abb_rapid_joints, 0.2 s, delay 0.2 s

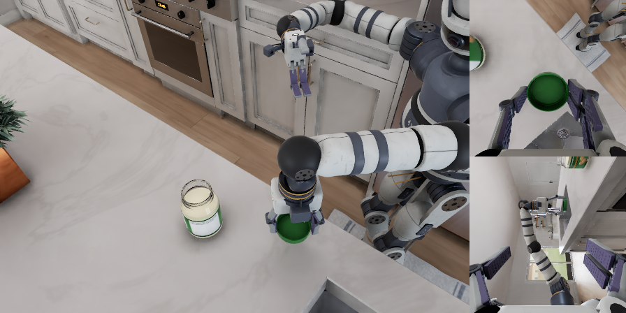R joints 98 53 104 102 -12 -43 -159, 390 -29 167, 0 100 0, 0 0 -100, 120. L joints 140 24 25 41 -29 -97 87, 481 338 81, 0 -10 -100, -100 0 0, 70. Torso joints 442. Camera 572 745 762, 1 -67 -75, -99 8 -9
T_ROB_R: MoveAbsJ [98.1,53.4,103.9,102.0,-11.9,-43.0,-159.3], vmax, fine, tool0;
T_ROB_R: g_MoveTo 119.8;
T_ROB_L: MoveAbsJ [140.5,24.3,25.1,41.0,-28.9,-96.8,87.4], vmax, fine, tool0;
T_ROB_L: g_MoveTo 69.9;
Set_torso [441.6];

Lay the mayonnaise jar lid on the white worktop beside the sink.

T_ROB_R: MoveAbsJ [97.5,53.3,103.7,101.6,-11.8,-43.2,-159.7], vmax, fine, tool0;
T_ROB_L: MoveAbsJ [137.6,24.4,26.2,42.1,-35.0,-93.4,87.9], vmax, fine, tool0;
T_ROB_L: g_MoveTo 60.6;
Set_torso [443.2];
